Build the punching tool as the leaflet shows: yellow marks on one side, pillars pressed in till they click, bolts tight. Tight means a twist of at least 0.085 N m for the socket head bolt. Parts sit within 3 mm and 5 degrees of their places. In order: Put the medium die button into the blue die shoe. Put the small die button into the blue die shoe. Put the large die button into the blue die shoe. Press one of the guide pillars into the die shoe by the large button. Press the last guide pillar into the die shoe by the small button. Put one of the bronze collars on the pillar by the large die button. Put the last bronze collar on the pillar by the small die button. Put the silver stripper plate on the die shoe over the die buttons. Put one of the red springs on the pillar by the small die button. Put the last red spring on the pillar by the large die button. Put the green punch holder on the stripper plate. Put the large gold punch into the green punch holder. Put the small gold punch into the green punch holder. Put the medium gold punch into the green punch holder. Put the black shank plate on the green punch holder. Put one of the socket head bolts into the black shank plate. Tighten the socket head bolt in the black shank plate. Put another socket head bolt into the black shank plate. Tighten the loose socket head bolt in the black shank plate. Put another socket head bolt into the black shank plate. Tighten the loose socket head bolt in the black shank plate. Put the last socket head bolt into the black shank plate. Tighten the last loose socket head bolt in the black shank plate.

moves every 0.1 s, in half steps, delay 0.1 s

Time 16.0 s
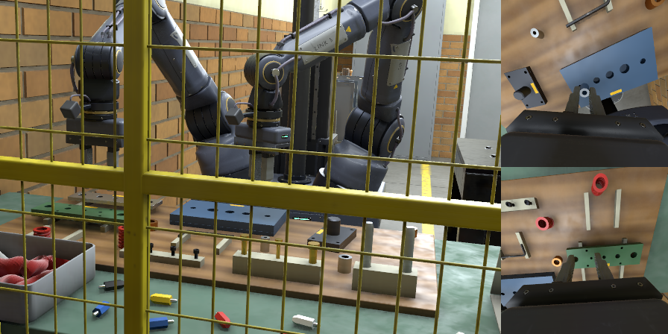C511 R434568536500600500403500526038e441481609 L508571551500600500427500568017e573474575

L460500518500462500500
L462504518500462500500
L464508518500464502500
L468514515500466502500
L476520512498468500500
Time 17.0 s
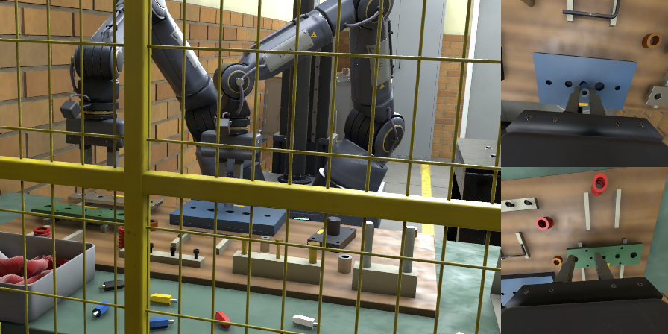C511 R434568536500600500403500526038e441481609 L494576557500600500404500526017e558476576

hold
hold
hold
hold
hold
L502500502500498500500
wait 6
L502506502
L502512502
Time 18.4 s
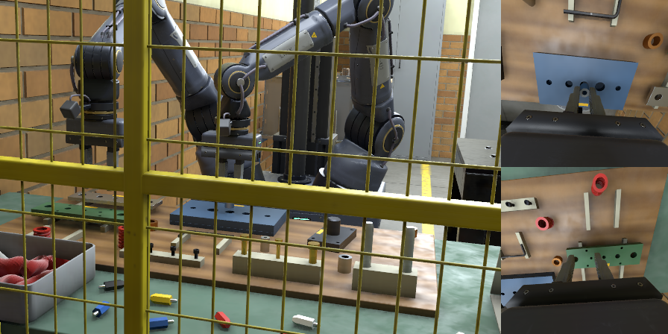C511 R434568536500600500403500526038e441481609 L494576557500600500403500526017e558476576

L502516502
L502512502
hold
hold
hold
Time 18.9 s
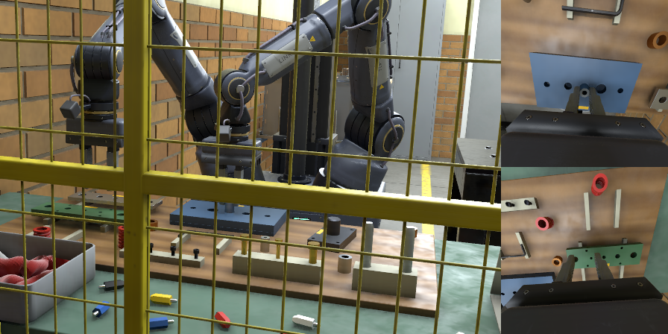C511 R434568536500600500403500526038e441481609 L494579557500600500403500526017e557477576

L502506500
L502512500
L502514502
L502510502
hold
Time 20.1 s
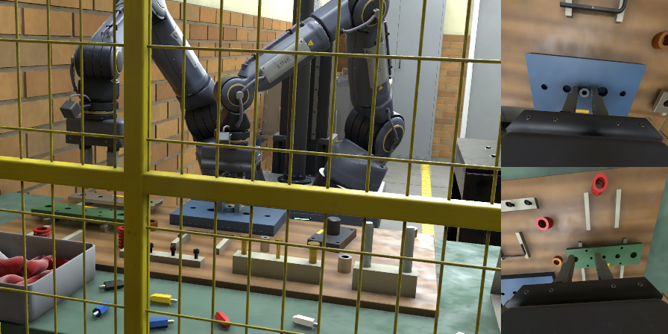C511 R434568536500600500403500526038e441481609 L494582557500600500403500526026e555478575

hold
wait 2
L502486502
L504470499500500500504
L512456488
R502496502 L527450476
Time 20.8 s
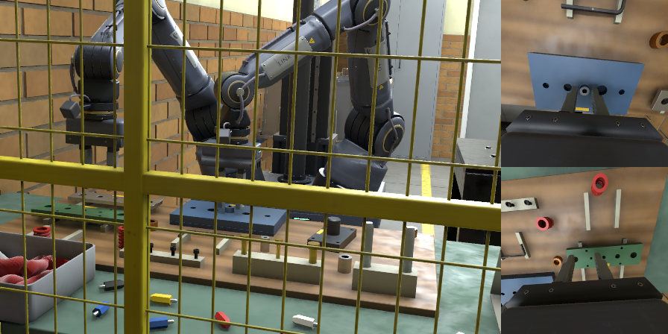C511 R434568536500600500403500526038e441481609 L494578557500600500403500526026e558476576

R504488501 L548454456
R510476498 L564458440500500500503
R533470493 L572468430
R560474485 L572474428
R587480476 L576480426
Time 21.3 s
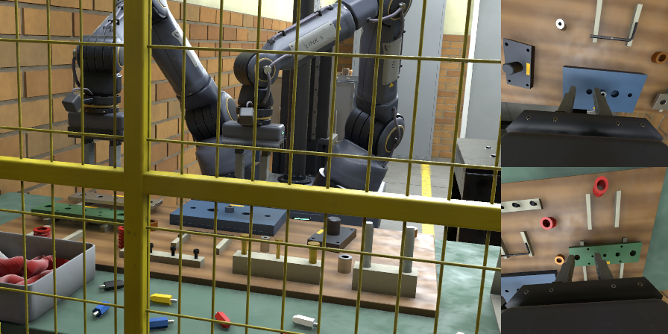C511 R438564535500600500403500526038e443480609 L508568543500600500403500526033e571474576

R603490472 L576484426500500500505
R609496473 L574486426
R609502473 L574488428
R609504473 L576490426
R609508471 L576492426
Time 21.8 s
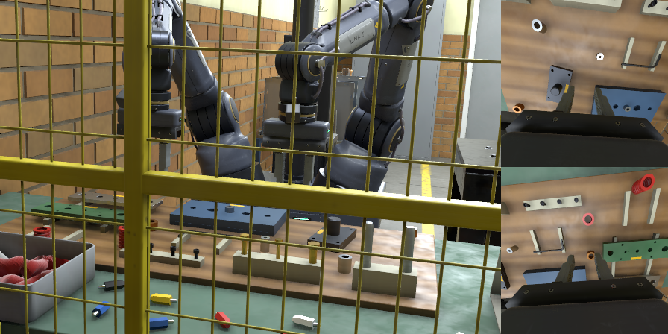C511 R464563528500600500403500526038e453480601 L527565523500600500403500526038e580475573

R607512471 L574494426
R607516471e545524451 L574496426
R609520473e549528450 L576498426
R605524474 L574502426
R601530474 L574504428
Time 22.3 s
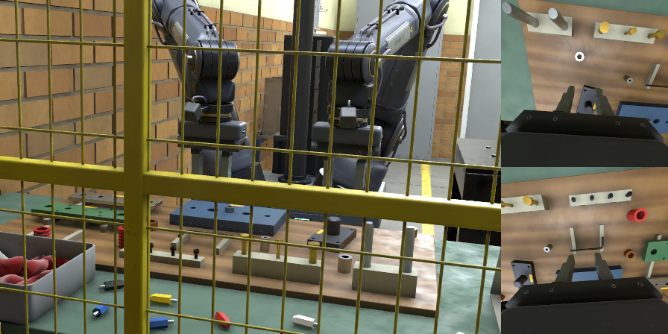C511 R492567520500600500403500526038e466486589 L546564504500600501403500526038e585481567

R597538475 L572508428
R578544480 L560512440e517536463
R553544488 L544516457
R523534494 L525514476
R506522501 L512510488
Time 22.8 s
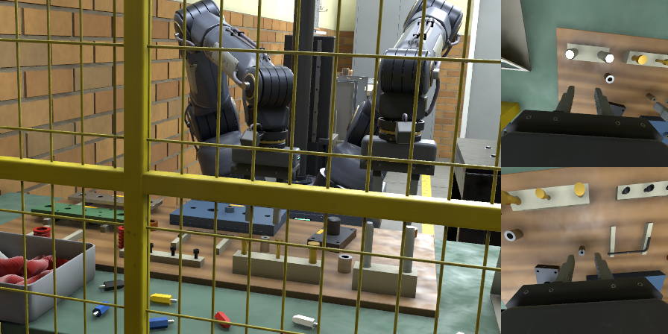C511 R511576515500600500403500526038e476492581 L561567489500600501403499526038e588487560

L502506498
hold
hold
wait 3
R496500503 L497496505
hold
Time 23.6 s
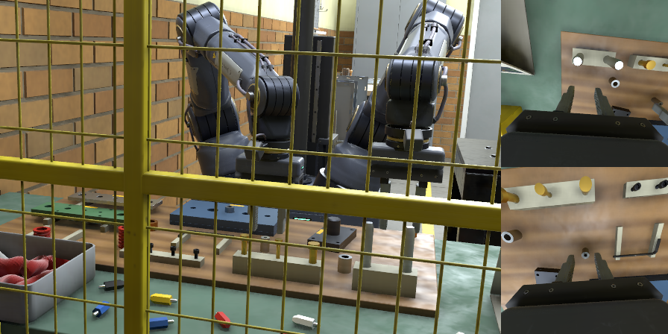C511 R511579515500600500403500526038e477493580 L562568488500600500403500526038e588488559

hold
R498498502
hold
R498500502500502500494
R498508502
R497518505
R497524505500500500504
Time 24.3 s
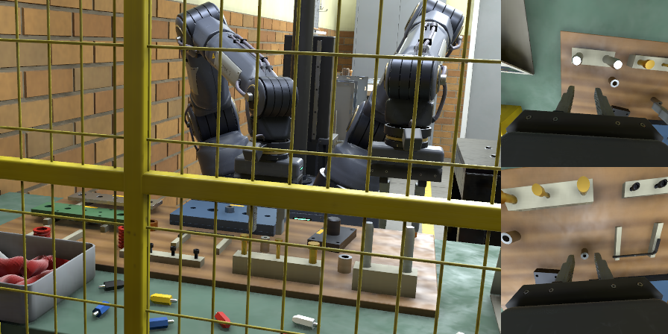C511 R511580515500600500404500527038e477494580 L562568488500600500403500526038e588488559

R498520502
hold
hold
R498498502
R498498502500500500468
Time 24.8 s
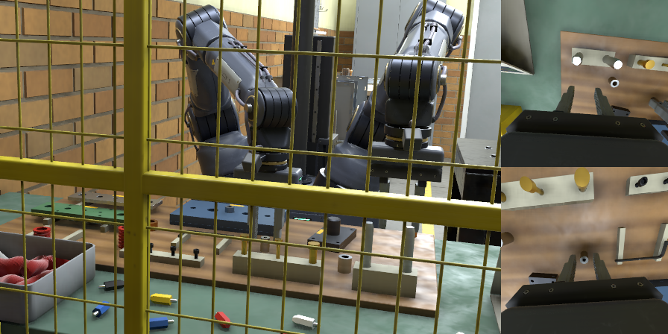C511 R511584515500600500404500527032e477495579 L562568488500600500403500526038e588488559

hold
hold
hold
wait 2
R498486502
R499470506
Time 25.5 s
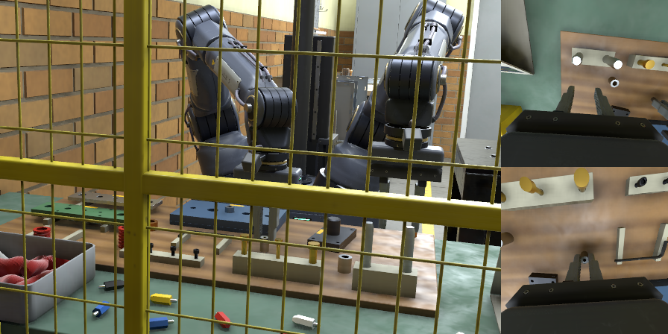C511 R511584515500600500404500527014e477495579 L562568488500600500403500526038e588488559

R496452527
R489446550
R483448575
R479460590 L498498502
R479472600
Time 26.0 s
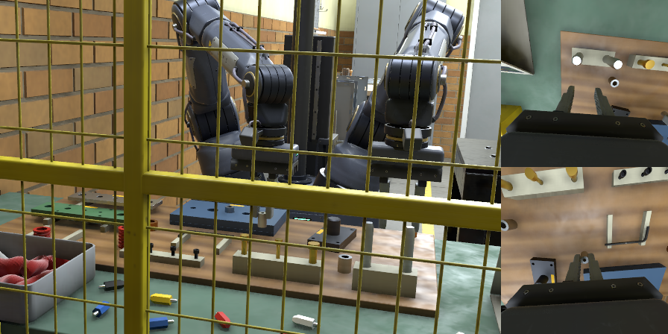C511 R509574523500600500404500527014e473486587 L562568488500600500403500526038e588488559

R479484602
R479496602e463464564
R478506596e466472558
R483518573
R489526548
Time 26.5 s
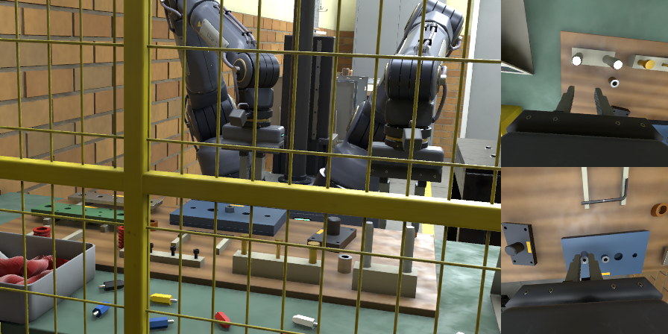C511 R504571548500600500404500527014e464474605 L562568488500600500403500526038e588489559

R496524525
R498518510
hold
hold
hold
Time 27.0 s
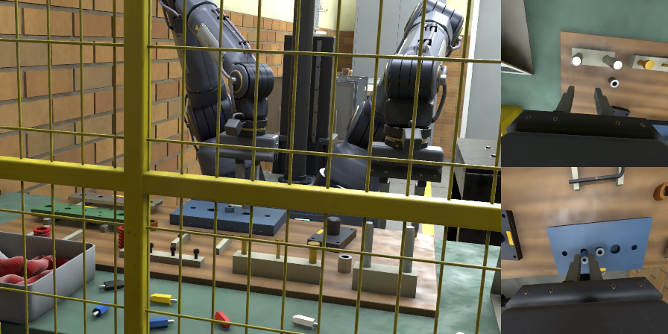C511 R502576555500600500404500527014e464473607 L562568488500600500403500526038e588489559

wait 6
R500508500
R500516500
R500518500
R500512502
R500506502
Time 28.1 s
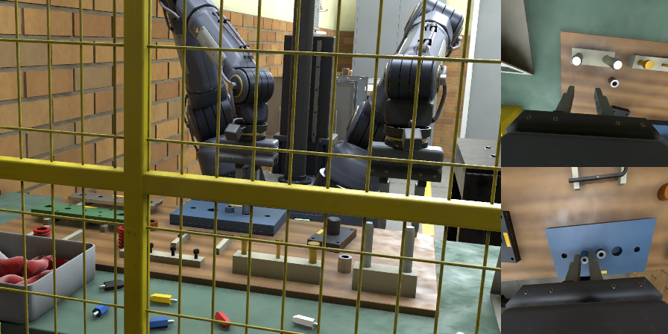C511 R502579554500600500404500527014e464474605 L562568488500600500403500526038e588488559

hold
hold
R498504502
R498510502
R498514502
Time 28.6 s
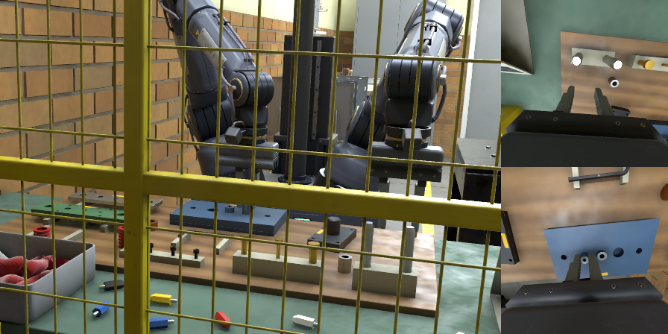C511 R502580554500600500404500527014e464474605 L562568488500600500403500526038e588488559

R500512502
hold
hold
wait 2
R498500502500500498514
R498500502500500498509
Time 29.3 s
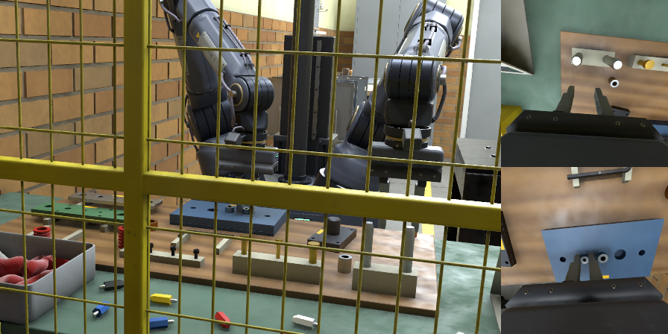C511 R502582554500600500404500527014e465475603 L562568488500600500403500526038e588488559

hold
hold
R500500502
hold
hold
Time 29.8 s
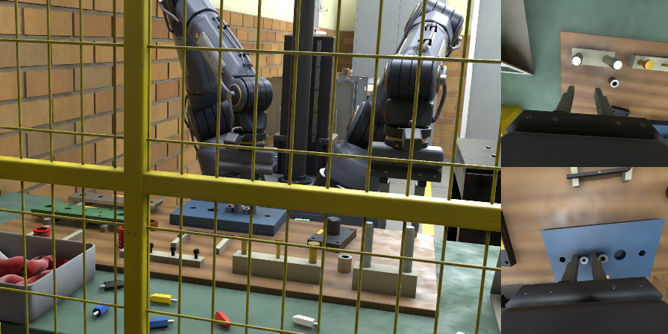C511 R502582554501600500404500527023e464475603 L562568488500600500403500526038e588488559

hold
R500484502 L498488502
R496466501500502500504 L493480505
R478450501498510500500 L471482510
R454444501500520500510 L448496516
R423448500500528500500 L425522524
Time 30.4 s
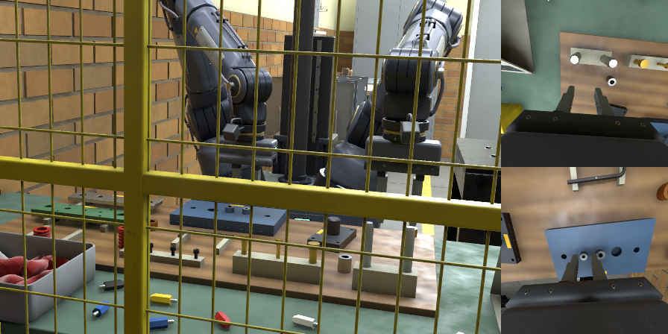C511 R500575554500600499405500531023e462472610 L558566489500600500403500526038e586487559

R402458497500532500515 L417542525
R392468496500534500500 L432554521500502500500
R390476497500534500506 L458552515
R388480497500534502500 L483540509
R390484497500532502500 L495522505
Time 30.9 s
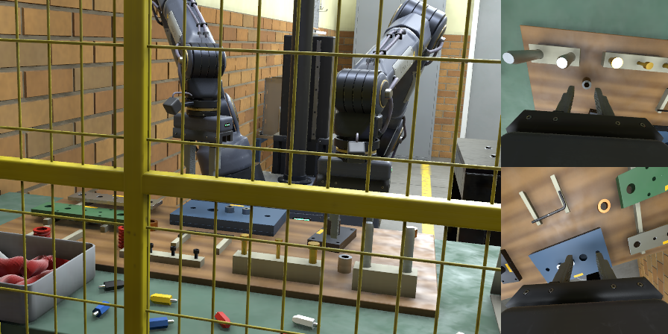C511 R474566553501600500418501557044e454470620 L543577493500600500404500526038e579490556

R388486497500534500500 L500508500
R390490497500534500500
R388494497500534500500 L500500502
R388498495500534502500
R386502495500534502500
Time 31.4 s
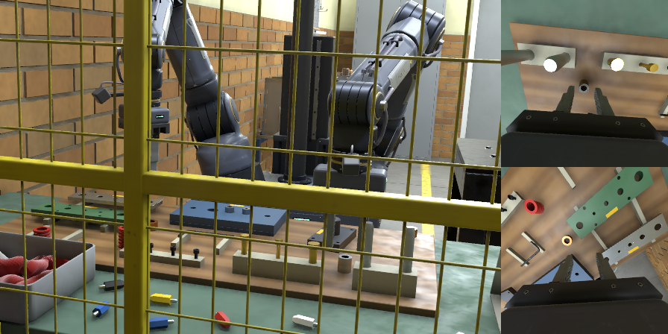C511 R446564552501600500438501579044e448472623 L542579493500600500404500526038e579491556

R392506496500532502500
R409512498500528500500
R429516499500522500500
R455518499498516500500
R478514499498510502500
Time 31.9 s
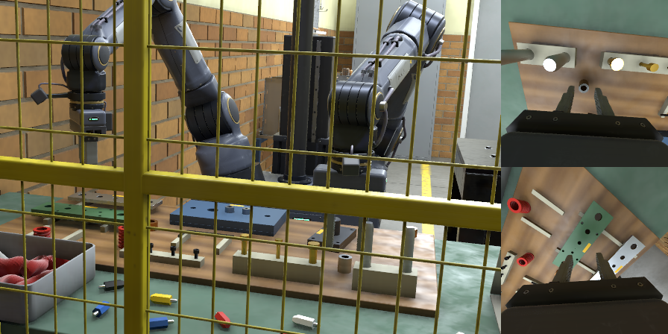C511 R422567551501600500460500591044e444475618 L542579493500600500404500526038e579491556

R494508501
hold
hold
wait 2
R502498502
R504498501 L502498502
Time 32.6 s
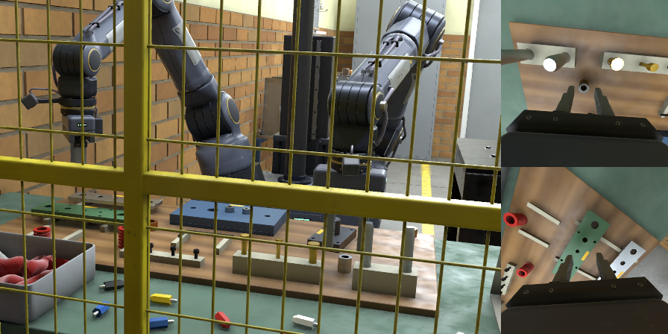C511 R420568550500600500462500593044e444476618 L542579493500600500404500526038e579491556

hold
hold
L502500500
hold
L502502502
L502510502
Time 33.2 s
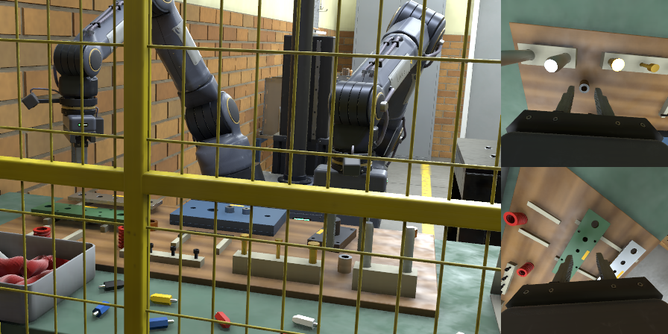C511 R421568550500600500462500593044e444475618 L543579493500600500404500526038e579491556

L502520502
L502524502
L502520502
L500510502
hold
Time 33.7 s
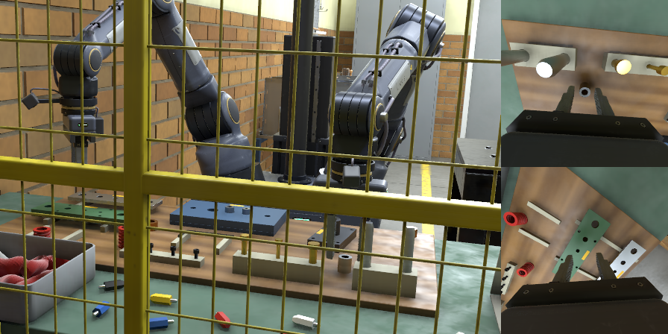C511 R421568550500600500462500593044e444475618 L543584493500600500404500526038e579492554

L500498502
L502498502500500500462
hold
hold
hold
hold
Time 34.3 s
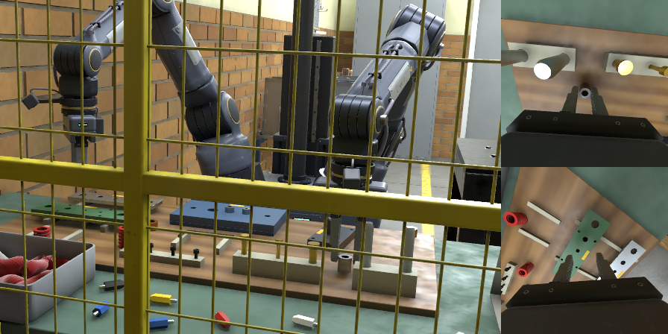C511 R421568550500600500462500593044e444475618 L543584493500600500404500526020e579492554

hold
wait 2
L500486502
L497472507
L481458523
L464456544
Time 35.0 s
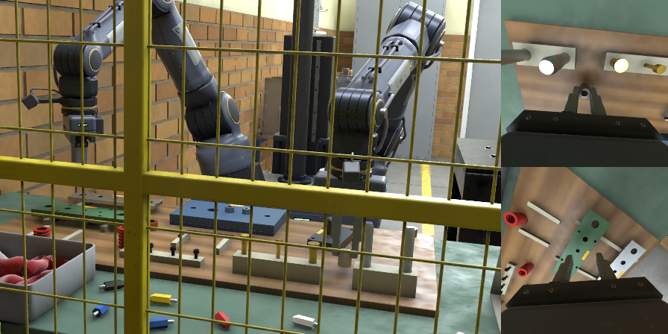C511 R421568550500600500462500593044e444475618 L542580495500600500404500526019e579490557

L447460563
L439468574
L432474581
L432478581
L432484581
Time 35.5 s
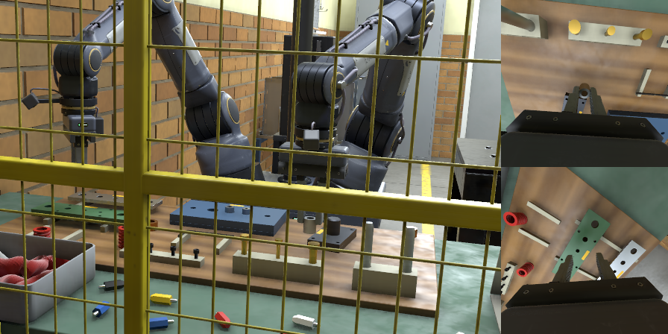C511 R421568550500600500462500593044e444475618 L526572512500600500404500526019e575481565

L432486583
R502498502 L432490583
L432492581
L432494581
L432496581
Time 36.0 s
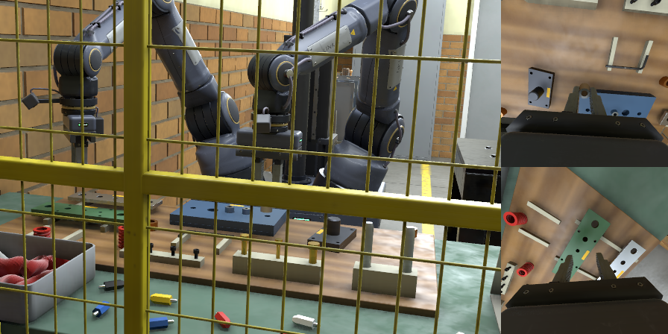C511 R421568550500600500462500593044e444475618 L510570531500600500403500526019e569478571

L432500581e464496514
L434502581e461500512
L432506581
L435512579
L449520562
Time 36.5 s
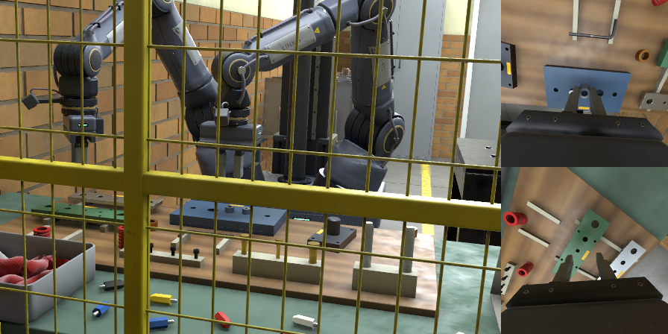C511 R421568550500600500462500593044e444475618 L490571553500600500404500526019e556477576

L466524544
L485520521
L495514509
L502508502
hold
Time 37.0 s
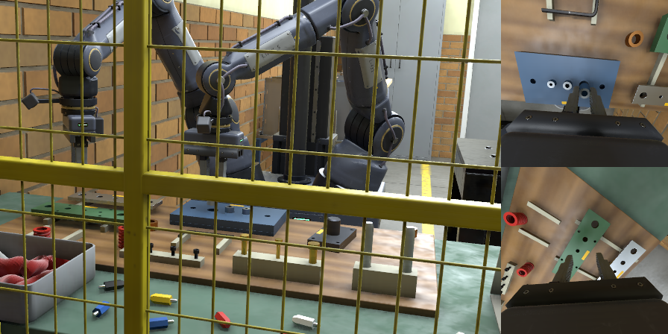C511 R421568550500600500462500593044e444475618 L485576559500600500404500526019e551478577

hold
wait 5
L502506500
L502514500
L504516501
L504512501
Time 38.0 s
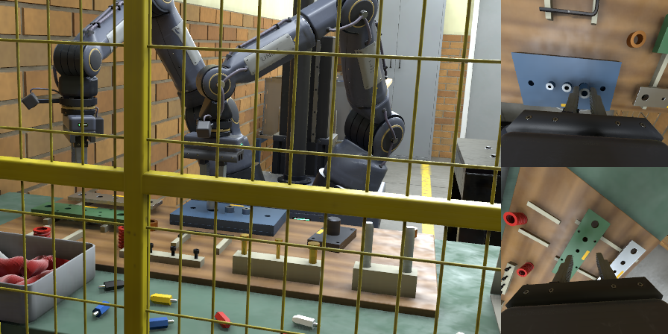C511 R421568550500600500462500593044e444475618 L485578559500600500404500526019e550479576

L502506502
hold
hold
hold
L502504502
L502510502
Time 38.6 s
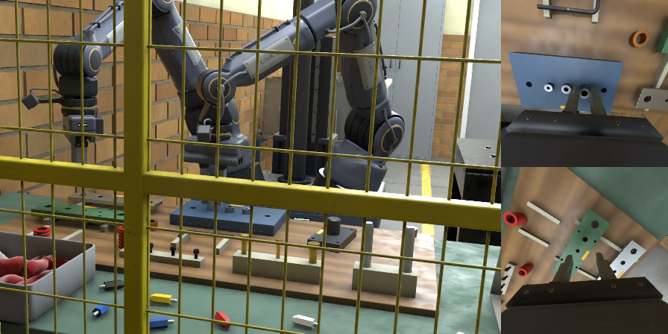C511 R421568550500600500462500593044e444475618 L485580559500600500404500526019e550479576

L502514502
L502512500
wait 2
L502500502
hold
L502500502500500500515
L502500502500500500510
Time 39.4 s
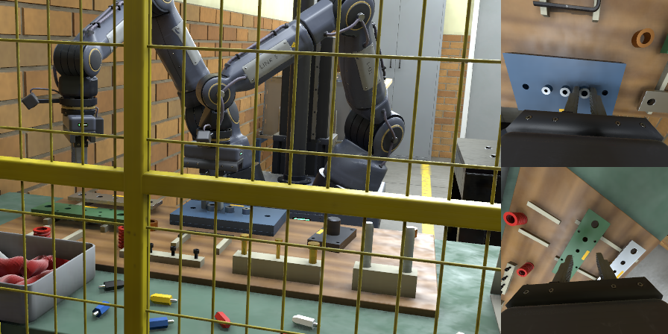C511 R421568550500600500462500593044e444475618 L485582559500600500404500526019e549480575

hold
hold
hold
hold
hold
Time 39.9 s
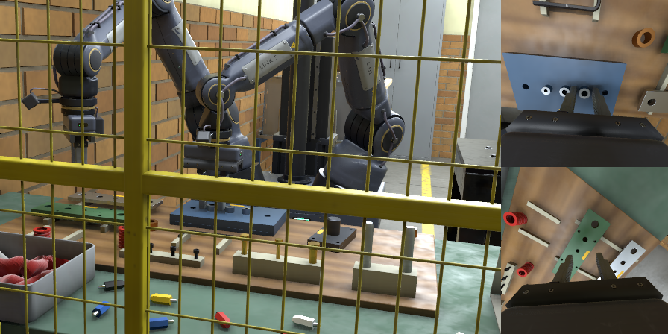C511 R421568550500600500462500593044e444475618 L485582559500600500404500526029e549480575

hold
L502484502
L504468499
L513450490
L527440476500500500504
L544440455
L557446439
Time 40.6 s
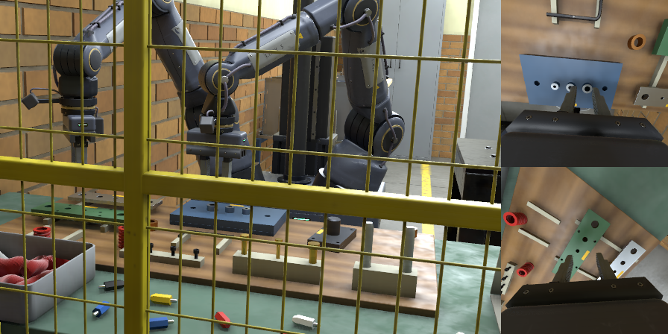C511 R421568550500600500462500593044e444475618 L489572555500600500404500526029e556476577

L566456429
L570464427500500500503
L570470427
L571474422
L571476424
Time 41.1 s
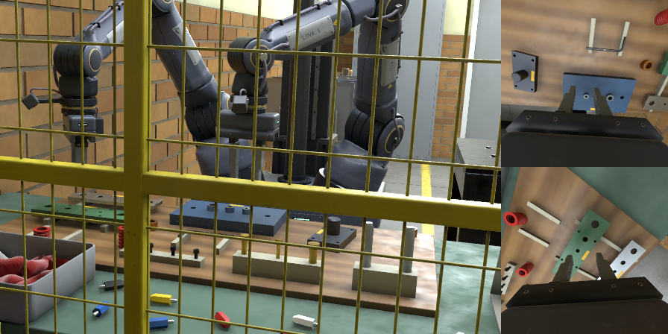C511 R421568550500600500462500593044e444475618 L503563539500600500404500526033e567475575

L569480425
L571482422498500500505
L573484420
L571484422
L569486425
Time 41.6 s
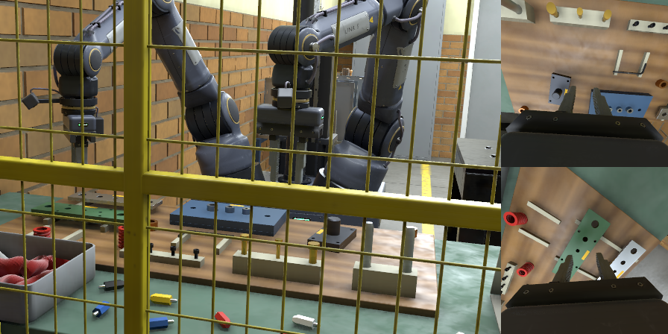C511 R421568550500600500462500593044e444475618 L523558517499600500404499527033e576477571

L571490422500498500496
L573492422
L571492422e517530463
L571494422500500498507
L571496422
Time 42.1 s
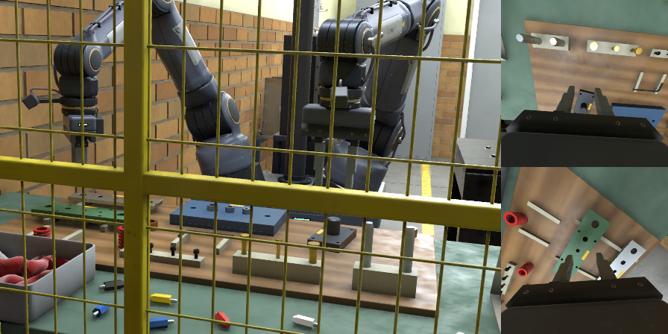C511 R421568550500600500462500593044e444475618 L541555496499600501403499526033e580484562

L571500424
L571502424498500500500
L570506427
L556512441
L540518457
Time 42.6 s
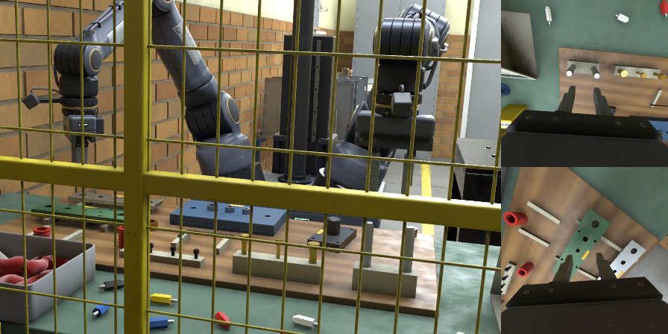C511 R421568550500600500462500593044e444475618 L558556477500600501403499526034e581496551

L521516477
L509514493
hold
hold
hold
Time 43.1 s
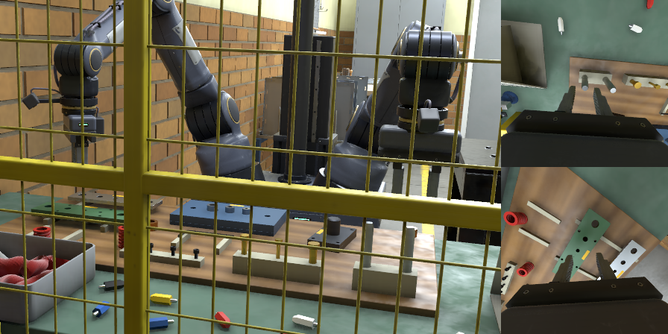C511 R421568550500600500462500593044e444475618 L562560472500600500403500526034e581500549

hold
L499508504
L499518504
L501528504
L501534504
L500538502
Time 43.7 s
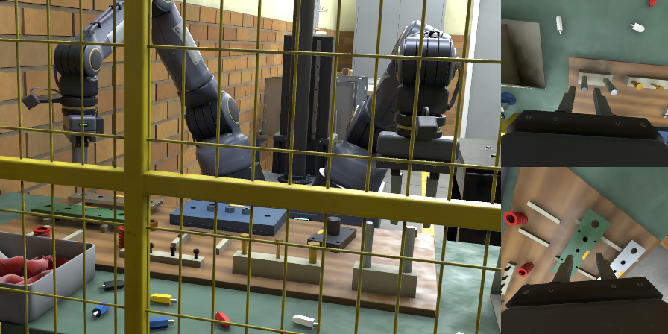C511 R421568550500600500462500593044e444475618 L562564473500600500403500526034e582500549

L500536502
L500528502
L500518502
hold
hold
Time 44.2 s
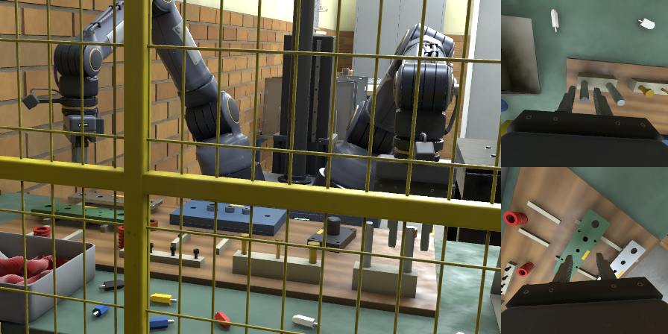C511 R421568550500600500462500593044e444475618 L562571473500600500403500526034e582501548

hold
L500498502500500500466
hold
hold
hold
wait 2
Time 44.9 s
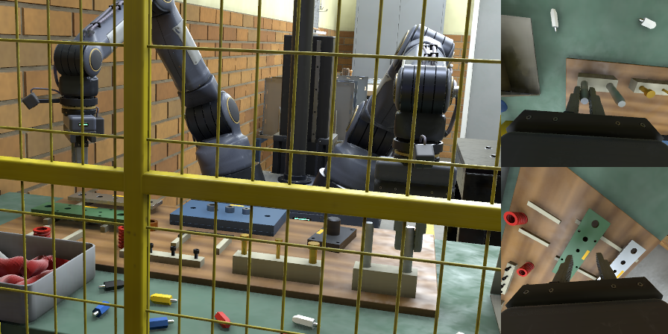C511 R421568550500600500462500593044e444475618 L562571473500600500403500526015e582501548

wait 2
L500490502
L500480502
L500466502
L501458504
L501450504
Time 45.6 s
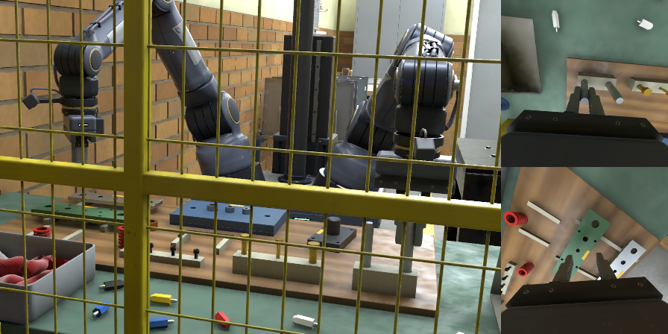C511 R421568550500600500462500593044e444475618 L562567473500600500403500526015e582500549

L499448506
L485456521
L465466538
L444474559
L432480573
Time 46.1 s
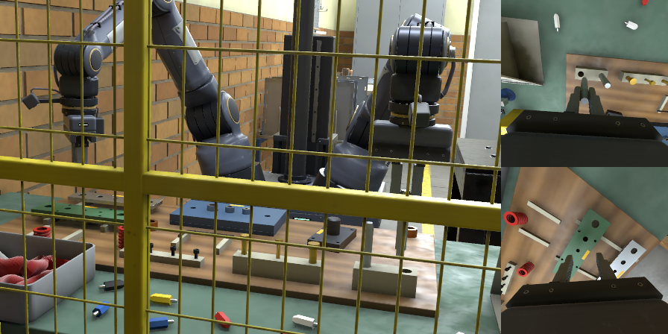C511 R421568550500600500462500593044e444475618 L559558476500600500403500526015e581495552

L425484580
L424488583
L423492581
L424494583e490472530
L423494581
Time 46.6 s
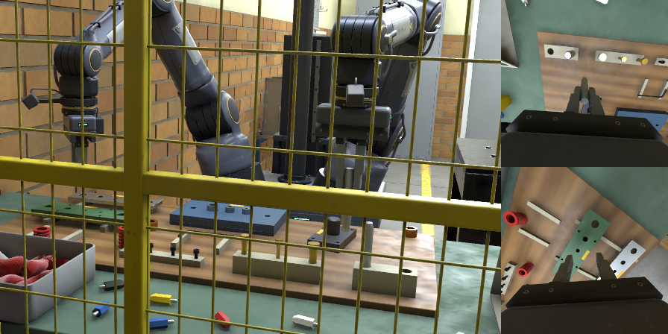C511 R421568550500600500462500593044e444475618 L538554497500600500403500526015e578482565

L424494583
L424496583
L424498583
L425500580
L425500578
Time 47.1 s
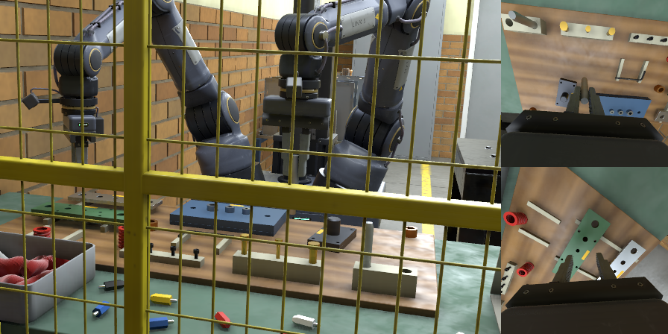C511 R421568550500600500462500593044e444475618 L518554518500600500403500526015e573477572

L425500580
L423502581
L425504580
L424504583
L426506582
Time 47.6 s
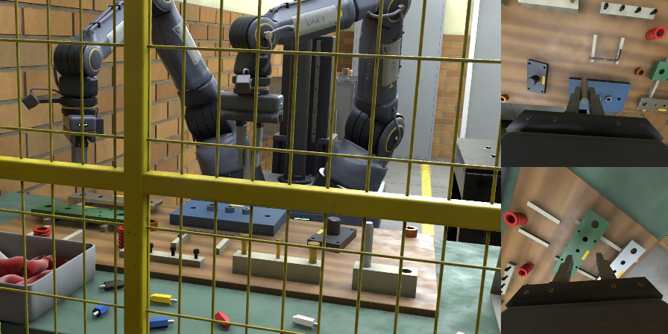C511 R421568550500600500462500593044e444475618 L499555538500600500403500526015e563475576

L425508580
L425514578
L427516578
L443522563
L460524545
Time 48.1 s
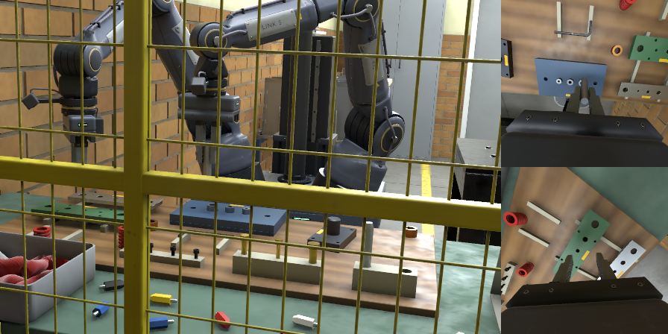C511 R421568550500600500462500593044e444475618 L481558556500600500403500526015e552476579

L481522523
L495516509
L502508502
hold
hold
